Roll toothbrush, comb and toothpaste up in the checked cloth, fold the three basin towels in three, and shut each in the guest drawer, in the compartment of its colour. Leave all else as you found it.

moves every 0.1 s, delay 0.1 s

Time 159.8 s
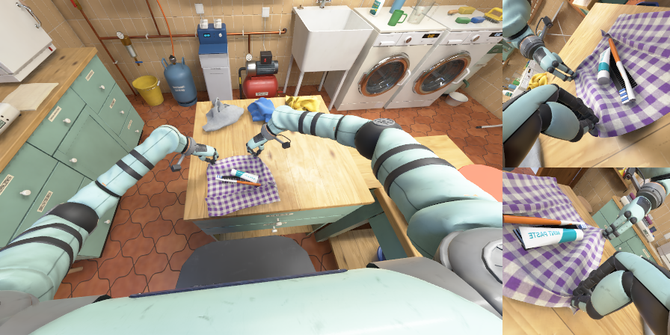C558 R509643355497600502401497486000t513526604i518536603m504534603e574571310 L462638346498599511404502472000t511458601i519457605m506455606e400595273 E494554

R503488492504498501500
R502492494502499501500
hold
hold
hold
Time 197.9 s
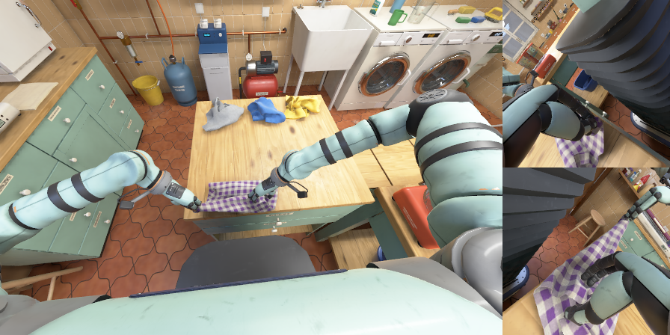C558 R515645306500600497402499483044t513511605i518568605m503568605e589554309 L457626294504600500404504526000t515459602i516451606m504463601e376579256 E494554

hold
hold
hold
R499499499t500503500i500497500m500497500
Rt500506500m500498500
R499498498t501515498i500491499m500495499
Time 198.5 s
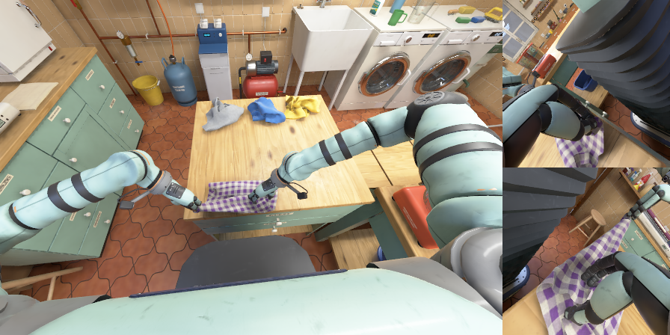C558 R515646306500600497402499483043t513512605i518567605m503567605e588555309 L457626294504600500404504526000t515459602i516451606m504463601e376579256 E494554

R499498498t501524494i499485497m500492498
R499499499t502524493i499484496m500490498
R499500499t499496501i500501501m500500501
Rt499493504i501501503m500498502
R499499498i501500503m500495502
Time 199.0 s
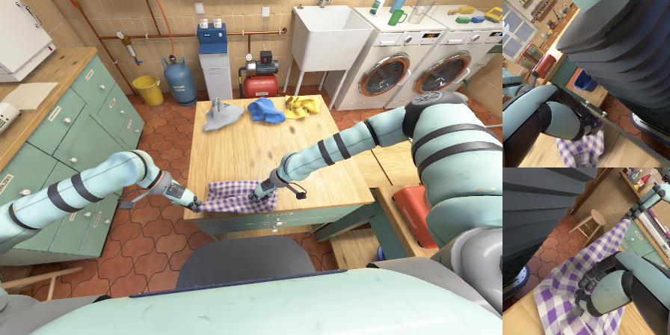C558 R514646306500600497402499483007t514535600i517552603m503558604e588555310 L457626294504600500404504526000t515459602i516451606m504463601e376579256 E494554

Rt499499501i500497500m500489500
R499498498t500504500i500493499m500494499
Rt500505500i500494499m500494499
R499499499i500496500m500495500
Rt500504500i500496500
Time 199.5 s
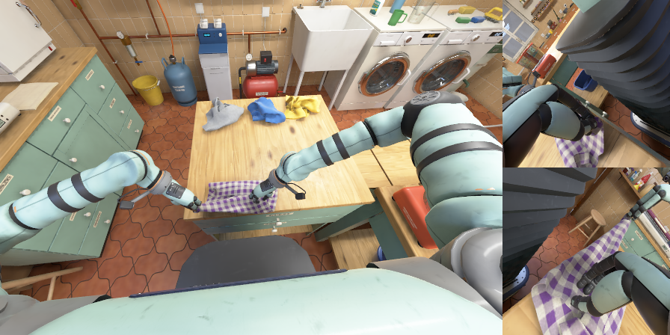C558 R514646306500600497402499483010t513528604i518550605m503551605e587555310 L457626294504600500404504526000t515459602i516451606m504463601e376579256 E494554

Rt500504500i500496500m500495500
Rt500504500i500496500m500495500
Rt500504500i500496500m500495500
Rt500504500i500496500m500495500
Rt500505500i500495500m500495500
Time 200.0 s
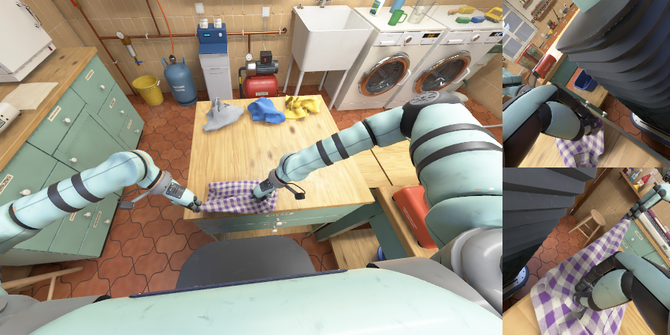C558 R513646306500600497402499483000t513533605i518545605m503544605e587555310 L457626294504600500404504526000t515459602i516451606m504463601e376579256 E494554

Rt500505500i500495499m500495500
Rt500506499i500494498
Rt501509497i499494498m500496498
R501497498t502519493i498488495m501494496
R502493497t503527488i497483492m501491495 L502499499
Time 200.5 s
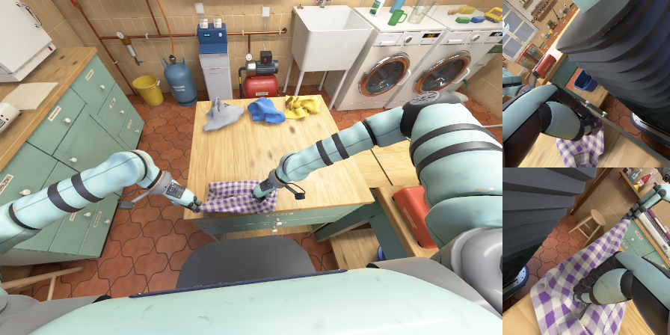C558 R513646306500600497402499483000t512535605i519542605m503539606e587555310 L457626294504600500404504526000t515459602i516451606m504463601e376579256 E494554

R503488496t503527487m501492495 L503500500
R503487496 L504500500
R504487496i497484492m500492495 L504500500
R505488496t504524488 L504500500
R505490496t501498500i499502500m499504500 L504501500
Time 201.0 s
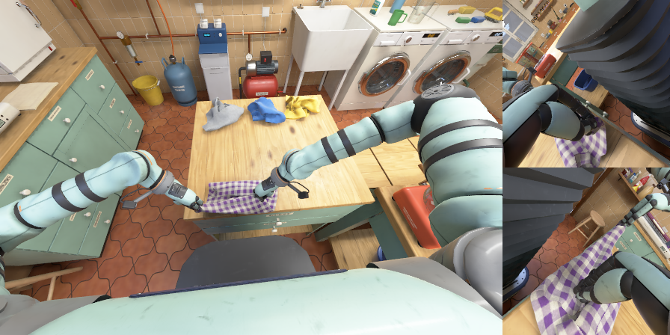C558 R515641305500600497402499483000t512539604i518540605m504538605e590551309 L458626295504600500404504526000t515459602i516451606m504463601e376580256 E494554

R505490496 L503501500
R505489495i499501500 L503501501
R505489494t502513495i499490496m500497498 L503502501
R506490494t503520491i498485494m501494497e504491498 L502501500
L502500499
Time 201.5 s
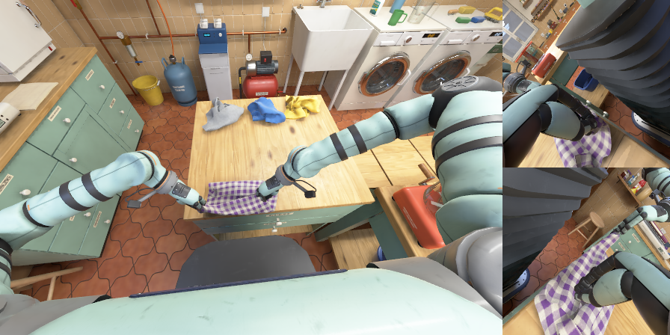C558 R518636303500600497402499483000t512537604i518543606m503541605e593546308 L460628296504600500404504526000t515459602i516451606m504463601e378582258 E494554

R501498498t502513495i497490496m501497499
Rt500497501i497501500m500501501
hold
Rt502505498i499495498m500498499
Rt503510496i499491496m500497498
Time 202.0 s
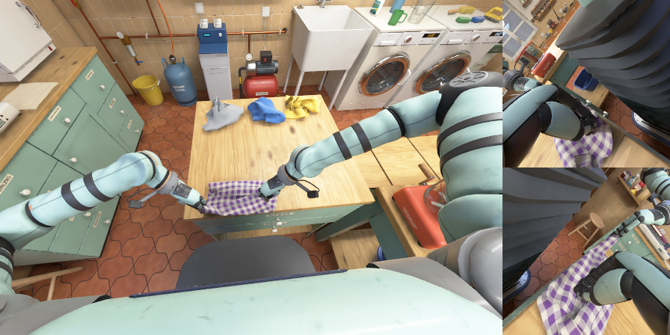C558 R518634302500600497402499483000t511540604i518543606m504541605e594545307 L460628296504600500404504526000t515459602i516451606m504463601e378582258 E494554

Rt503511496i499490496m500496498 L500498499
hold
L501498499
Rt502507497i498494498m501497498
Rt502506497i498495498
Rt502504498i498496498m500498498
Ri499495498
Rt503511495i499491496m500495498
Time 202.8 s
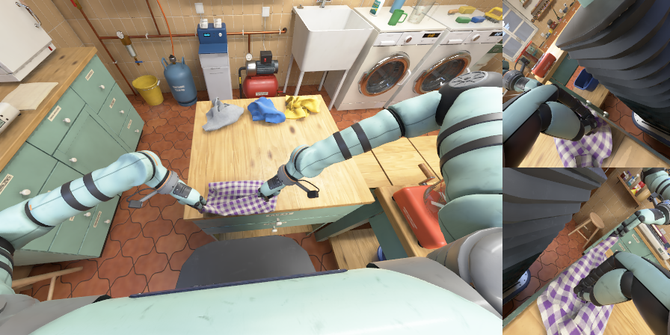C558 R518634302500600497402499483000t511541603i518541605m503541605e594545307 L460628296504600500404504526000t515459602i516451606m504463601e378582258 E494554

Rt504515493i499488494m501494497
hold
Rt504513494i499490496
Rt505515493i500490495
hold
Rt504508497i501494497m501495498
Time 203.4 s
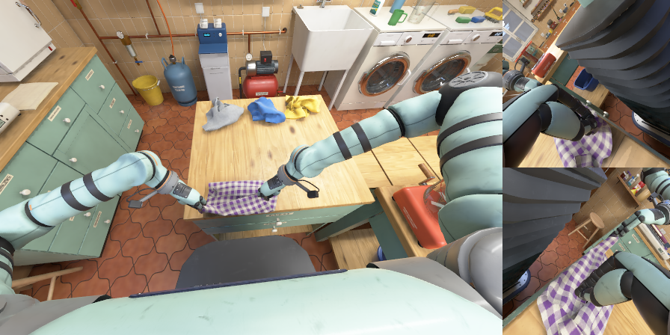C558 R518634302500600497402499483000t510541603i516539604m503542605e594545307 L460628296504600500404504526000t515459602i516451606m504463601e378582258 E494554

Rt502501500i499501500m500499499
hold
Rt502499500i499501500m500499499
Rt504514493i498490495m501493496
Rt504516492i498489495m501492496
Rt504519491i498487494m501491496
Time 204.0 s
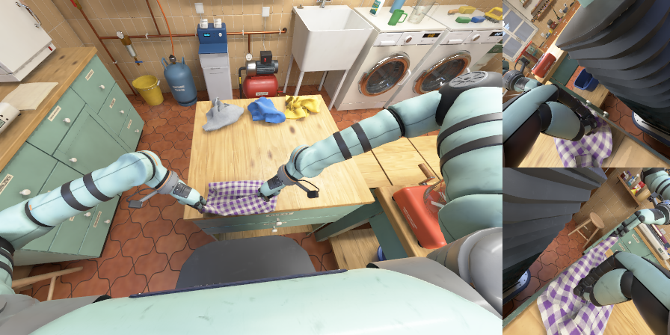C558 R518634302500600497402499483000t511542602i518538604m503542605e594545307 L460628296504600500404504526000t515459602i516451606m504463601e378582258 E494554

Rt504518491
Rt503512494i498492496m501494497
Rt502497501i500502500m500499499
Rt502502499i500498499m500497498
Rt504512494i500492496m500493496
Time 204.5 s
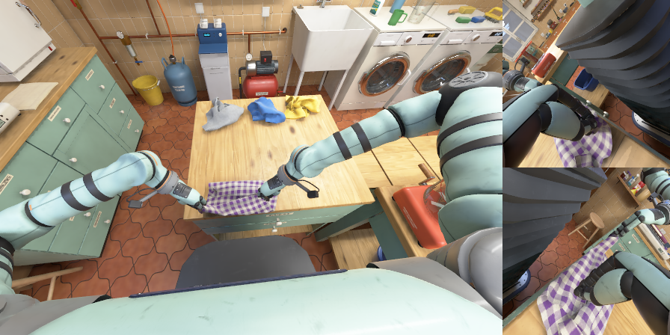C558 R518634302500600497402499483000t510542603i517539604m504543606e594545307 L460628296504600500404504526000t515459602i516451606m504463601e378582258 E494554

Rt504517492i499488495m501491496
hold
Rt504515493i498490495m501492496
Rt503504499i500497499m499496498
Rt503503499i500498499
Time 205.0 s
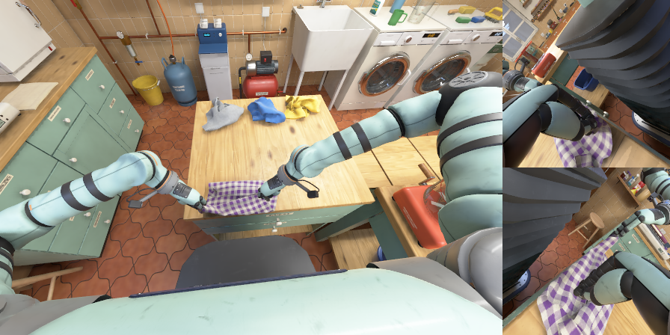C558 R518634302500600497402499483000t511542603i517538604m505543606e594545307 L460628296504600500404504526000t515459602i516451606m504463601e378582258 E494554

Rt502499500i500501500m499498499
Rt502496502i500502501m500499500
Rt502497501
Rt502499500i500501500m501498499
Rt502496501i500502500m500499499
Rt502498501i500501500
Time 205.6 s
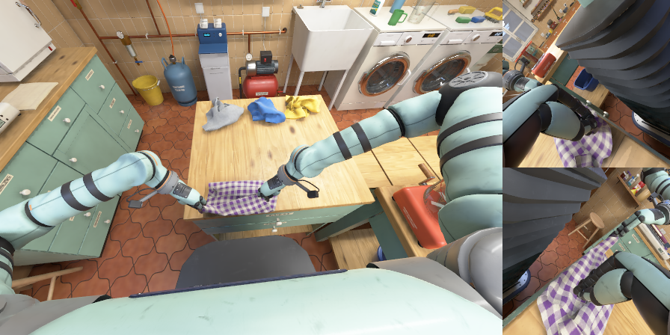C558 R518634302500600497402499483000t511541603i518539605m503542606e594545307 L460628296504600500404504526000t515459602i516451606m504463601e378582258 E494554

R500498499500503500500t502499501i500501500m500499499 L500498499
R500496499500508500500t502496501i500504501m500501499 L499496499
R499496499500513500500t502494501i501508502m500502499 L497493499
R499496499500515500500t502487501i501511501m500509500 L497493499
R500496500500515500500t502492502i500508502m500502500 L497494499
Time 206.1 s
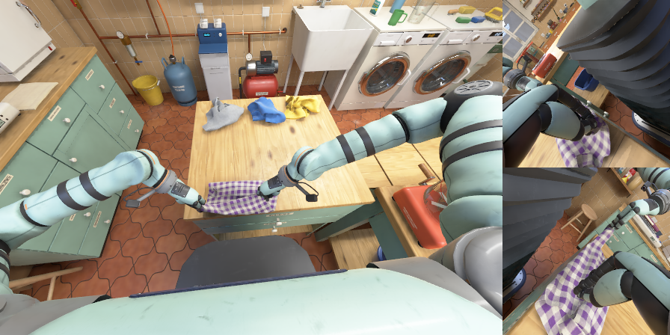C558 R518633302500600496400500497000t510541602i518540605m503544605e597547306 L459626296504600500404504526000t515459602i516451606m504463601e377581258 E494554

R500496501501515500500t502487502i500510500m501506500 L497493499
R499496501501515501500t501495501i499504500m501501500 L497493499
R499496501500515501500t501492500i500507499m501508500 L497493499
R500496501500515500500t500497500i500503500m500503500 L497493499
R499496501500514500500t500493500i500507500m500507500 L497493499
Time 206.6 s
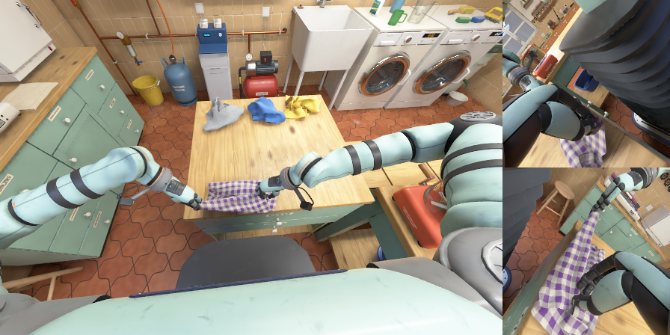C558 R518632302498600497403499526011t512527604i518551605m504552605e604558299 L457623296504600500404504526000t515459602i516451606m504463601e376578257 E494554

R498496501501515500500t500497500i500503500m500502500 L497494500
R497495501501517500500t500492500i500508500m500507500 L498495500
R496495500500517500500t500497500i500503500m500503500 L498495500
R495495500500517500500t500492500i500507500m500507500 L497495500
R495495501501518500500t500497500i500502500m500503500 L496495500
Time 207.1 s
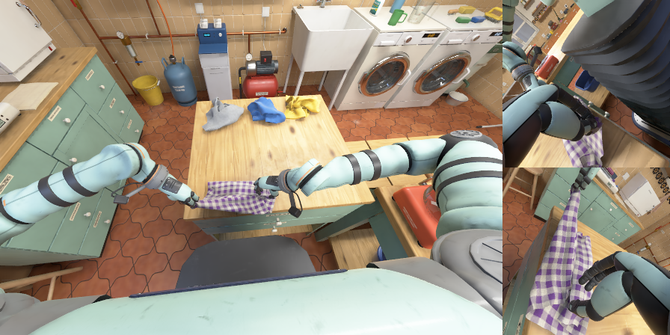C558 R516630302498600497416500554025t512520604i518559605m504558605e605567296 L456620296504600500404504526000t515459602i516451606m504463601e375576257 E494554

R495496501501518500500t500492500i500507500m500507500 L497495500
R496496501500518500500t500498500i500502500m500502500 L498495500
R496495501500518500500t500493500i500507500m500507500 L498495500
R495495500501518500500t500498500i500502500m500502500 L497495500
R495496500501518500500t501494500i500506500m500506500 L497495500
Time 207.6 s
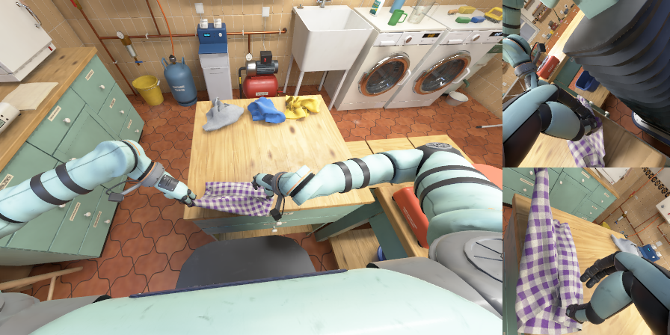C558 R512628303497600498440500580039t512513604i518565606m504566605e600576296 L454618297504600500404504526000t515459602i516451606m504463601e374574257 E494554

R495496500501515500500m500504500 L498496500
L499497499
R500498499500502500500t500498500
hold
R501499499
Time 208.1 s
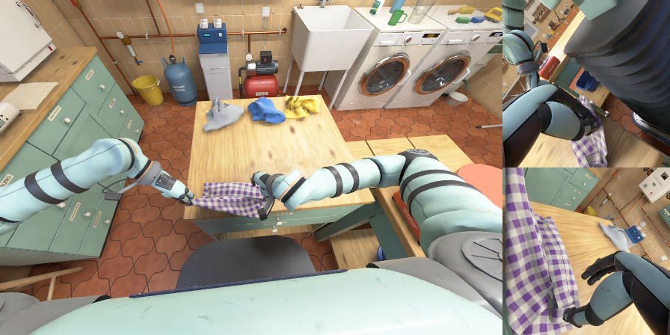C558 R510627303497600499455499589049t513509604i518570606m504570605e595582297 L453617297504600500404504526000t515459602i516451606m504463601e373573257 E494554

hold
hold
R501499499
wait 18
R491502497500504500500t500501500
R482504496500508500500t500506500i500497500m500498500e474515503
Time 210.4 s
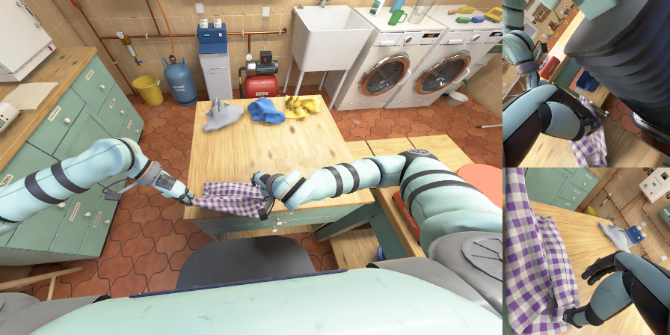C558 R511627303497600499455499589049t513508604i518570606m504570605e595582296 L453617297504600500404504526000t515459602i516451606m504463601e373573257 E494554

R478504496500510500500t500503500i500498500e469517503
R477504496500510500500t500503500m500499500
R478504495501509500500t500510499i500493499m500496499
R480504495501509500500t500504500i500495500m500495500
R485507497
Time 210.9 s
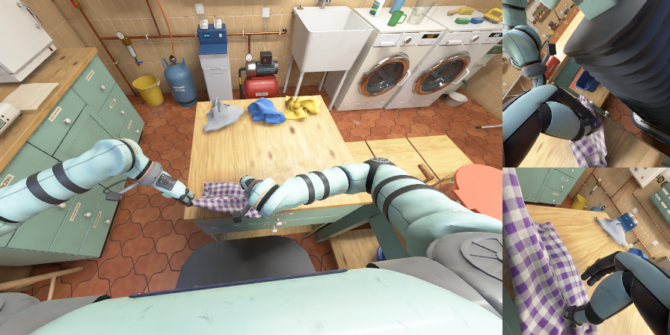C558 R499631301497600500471499596042t513513604i518567605m504568605e579592297 L453618297504600500404504526000t515459602i516451606m504463601e374573257 E494554

R490510498t500503500i500497500m500499500
R492511498t500510498i500493499m500497499
R493510498t500501500i500499500m500499500
R496508498t500497500m500498500
R500507499e499499501
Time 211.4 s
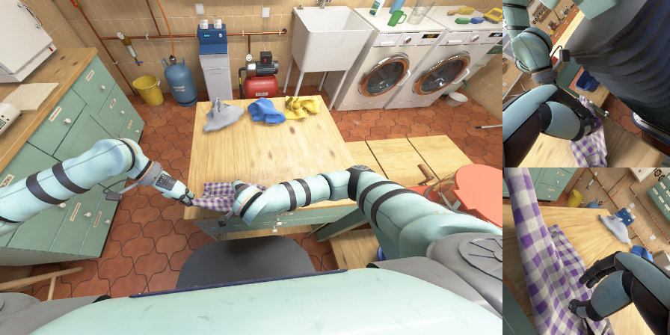C558 R492636300497600500476499597026t513522604i518559605m504563605e571597296 L453618297504600500404504526000t515459602i516451606m504463601e373573257 E494554

R501506499e500498501
R501505499t500499500m500499500
R501506498
R502507498500501500500t500501500i500499500m500499500
R502506498t500503500i500497500
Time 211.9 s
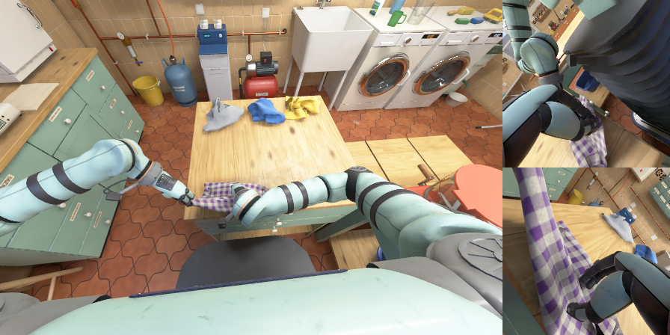C558 R491641300497600500475499597032t513517604i518562605m504562605e571598295 L453618297504600500404504526000t515459602i516451606m504463601e373573257 E494554

R501505498t500501500i500499500m500499500
R501505498t500503500i500497500
R501505498t500507499i500495499m500497500
hold
hold
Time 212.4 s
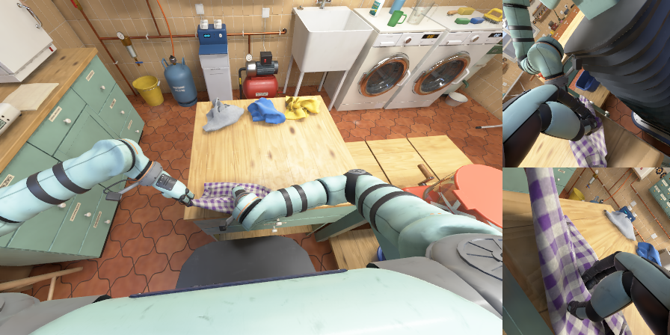C558 R491645299497600500476499597027t513520604i518558605m504561605e571599294 L453618297504600500404504526000t515459602i516451606m504463601e373573257 E494554

R501499499t500501500
Rm500499500
Rt500498500
hold
R501498498t500501500i500499500m500499500
R502498498t500503500i500498500
R502499498t501509498i500494499m500497499
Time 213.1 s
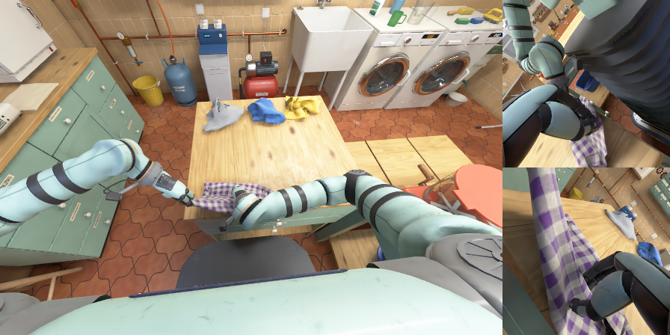C558 R492645299497600500476499597020t513523603i518555604m504558605e571599294 L453618297504600500404504526000t515459602i516451606m504463601e373573257 E494554

R502499498t501516495i499489497m500494498
Rt502519493i499487496m500492498
R501499498m500493498
R501499497t501511496i500492497m500495499
Rt501511496i500491497m500496499
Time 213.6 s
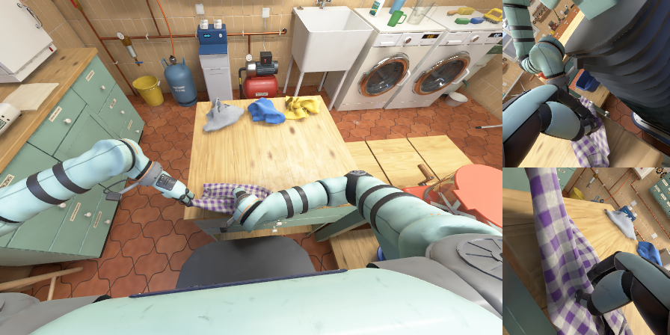C558 R492645298497600500476499597000t514536600i517547603m504551603e571599293 L453618297504600500404504526000t515459602i516451606m504463601e373573257 E494554

R501498498t501511495m500496499
R501499497t501512495i499489496m500495499
Rt501513495i499488496
Rm500495499
Rt501514494i500487495m500494498
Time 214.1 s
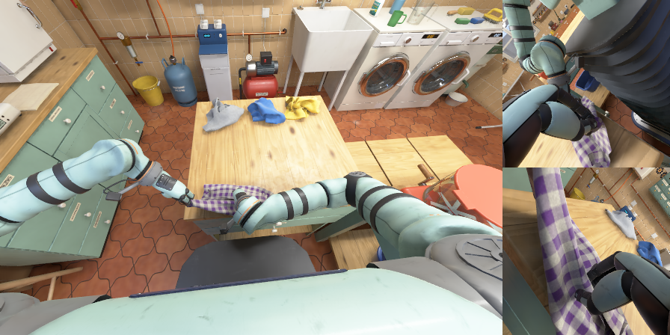C558 R492645298497600500476499597000t514536601i517547604m503549604e571600293 L453618297504600500404504526000t515459602i516451606m504463601e373573257 E494554

Rt502515493
Ri499486494
Rt501516493m501495498
hold
hold
Ri500485494m500495498
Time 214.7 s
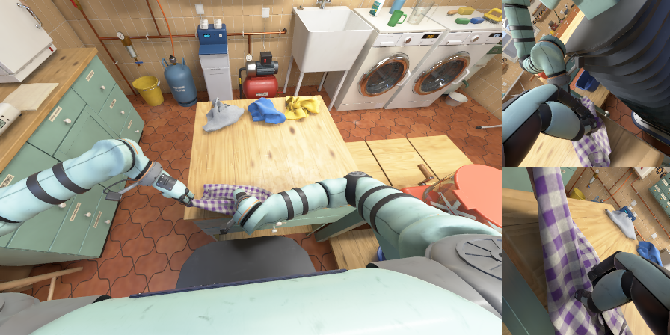C558 R492645298497600500476499597000t513537602i516547604m504546603e571600293 L453618297504600500404504526000t515459602i516451606m504463601e373573257 E494554

hold
R501497499t502516492 L502499499
R503493500t502517492e501496504 L503500500
R504490500 L504500501
R504490500 L504501500
R504490500t502517492m500496499 L504502500
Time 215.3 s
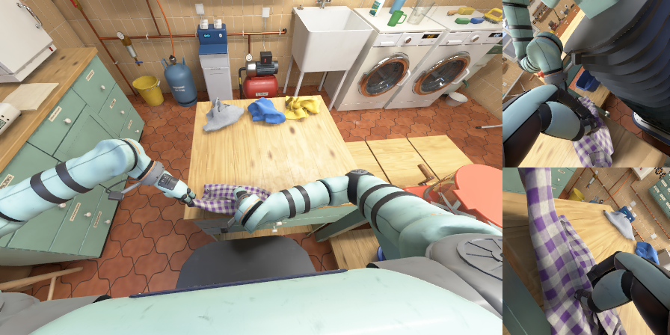C558 R493642298497600500476499597000t513536602i517547605m504544603e572599294 L454619297504600500404504526000t515459602i516451606m504463601e374574257 E494554

R504489500 L503502500
R504490500 L503501501501498500500
R506491500500502500500t502518492i499484493 L504501503501493501500
R508491501500505500500 L505501504500488501500
R508490502500506500500 L505501504500487501500
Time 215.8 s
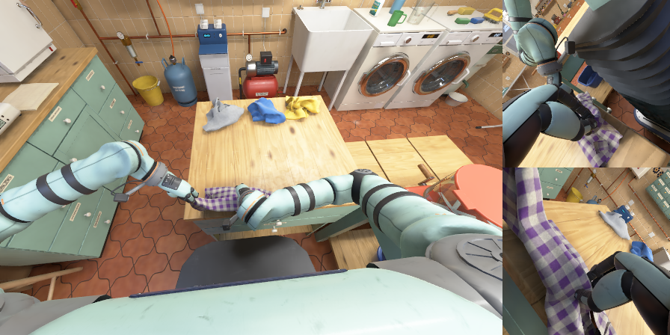C558 R495638298497600500479499598000t514537602i518547605m503543603e574598294 L456620299503600501402503519000t515459602i516451606m504463601e375575258 E494554

R508490502500505500500m501496498 L505502504500487501500
R508491502501505500500t502518491i498483493e503500499 L505502504500486501500
R508491502501506500500 L505501504500486501500
R509491502500506500500 L505501505500487502500
R509492501500505500500i493487494m500495498 L505502505501487502500
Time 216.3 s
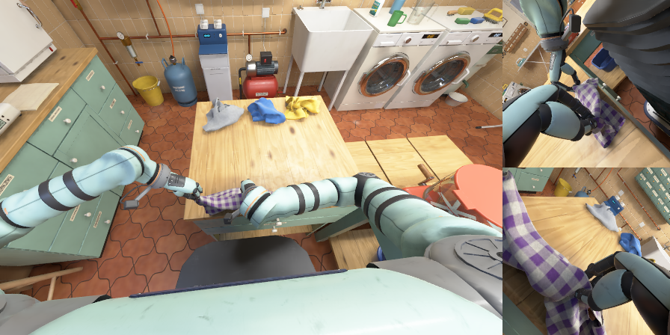C558 R499633300496600501489499599000t513538602i524543605m504543603e576600292 L457622302501600500400501493000t515459602i516451606m504463601e375577256 E494554

R509491501500505500500 L505502504501486501500
R508492501500505500500 L505501503500488501500
R505495500t505518491i499484492
hold
L501499499501499500500
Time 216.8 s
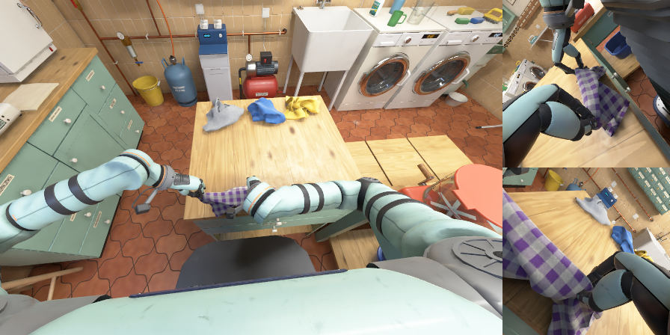C558 R502630301496600501497499600000t510537602i516546605m504545605e577602290 L458623304498600500403498475000t515459602i516451606m504463601e376579256 E494554

hold
L500498499500500500500
hold
L501499499
R500499501 L501499501
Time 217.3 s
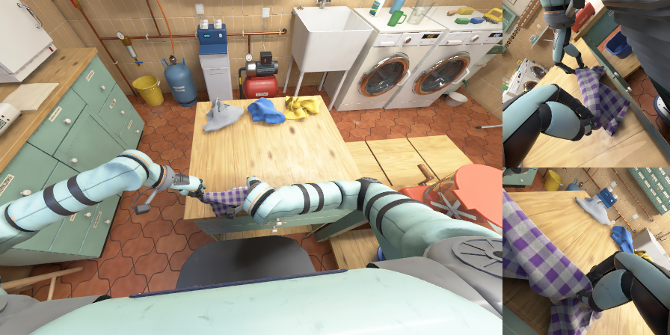C558 R502630301497600501497499600000t511537602i518545605m504545605e577602289 L458623304498600501403499474000t515459602i516451606m504463601e376579256 E494554

R500500508 L501500508
R499500514 L500500514
R499500515e500489511 L499500515
R499499515 L499500515
R499500515 L499500515e506505507
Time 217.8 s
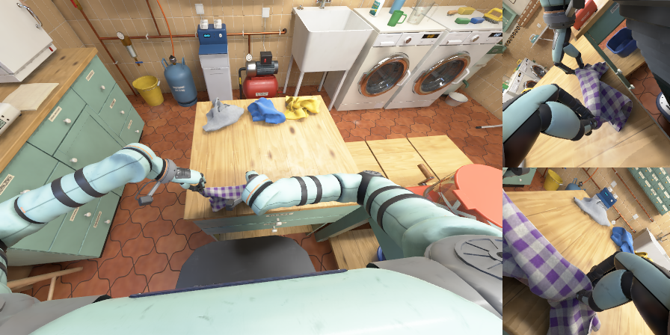C558 R502631307497600501497499600000t511537602i518545605m504545605e577598293 L458624310498600500403499474000t515460602i516451606m504463601e377579259 E494554

R499501515 L498501514
R499500515 L499501513
R499499516 L500501514
R499499516 L499501516
R498498516 L499501516
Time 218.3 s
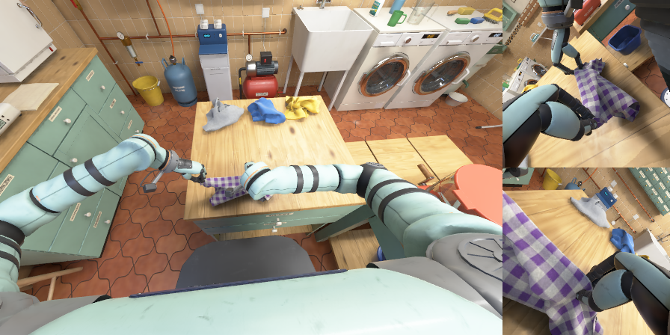C558 R501631316497600500497499600000t511537602i518545605m504545605e577594296 L457625319499600500403499474000t515460602i516452606m504463601e380581263 E494554

R499499516 L499501516
R499500516 L500501515
R499502516 L500501514
R499503516e497493506 L500500513
R499503516e497493506 L500501513
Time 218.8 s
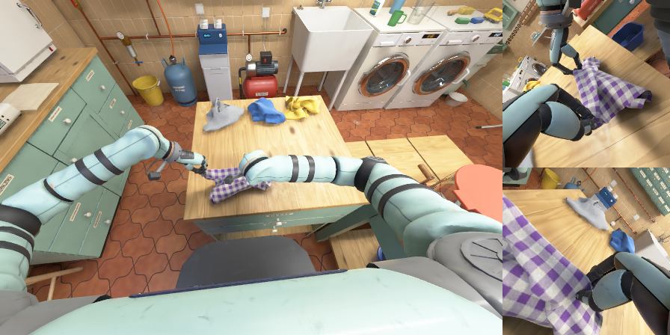C558 R500633326497600500497500600000t511537602i518545605m504545605e577591299 L456627328499600500403499474000t515460602i516452606m504463601e384582268 E494554

R499502516e497494505 L500501515
R499502516 L500501514
R499503517 L499501513
R499504517 L499500514
R499505515 L500500512
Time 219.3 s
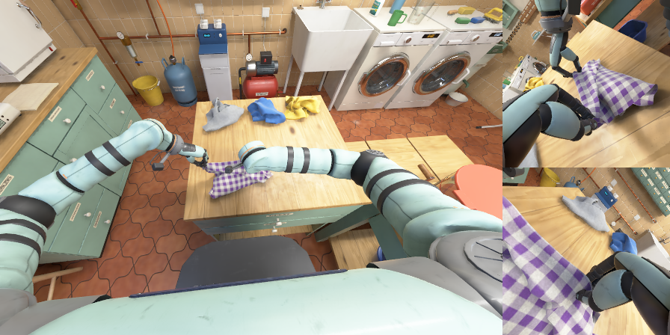C558 R499635335497600500497500600000t511537602i518545605m504545605e575588301 L456628336499600500403499474000t515460602i516452606m504463601e387582272 E494554

R500508506 L499501503
R501511498 L499501495
R501512495 L499501492
R501510496 L499501493
R501505497
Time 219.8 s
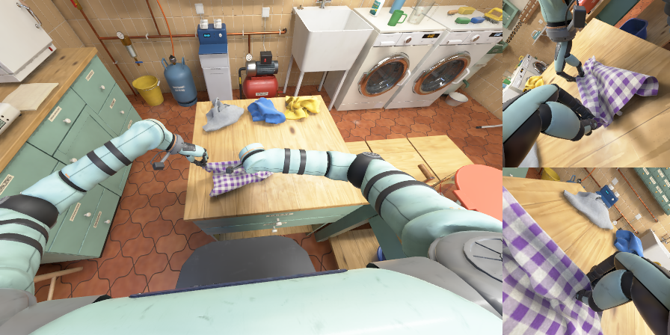C558 R499641337497600500497499600000t511537602i518545605m504545605e574590301 L455630337498600501403499474000t515460602i516452606m504463601e388583273 E494554

hold
hold
hold
hold
hold
R501498499
